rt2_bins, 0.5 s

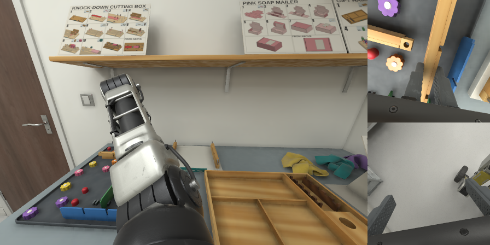R 272 -289 252, -32 -34 -88, -73 68 0, 110. L -48 735 82, 1 6 -100, 98 -19 0, 17. Base. Head 80 18. Camera 56 92 448, 17 94 -31, 98 -17 0

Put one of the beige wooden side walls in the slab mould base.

0 128 128 128 128 128 128 0 150 127 166 128 130 93 229 128 128 128 128 128
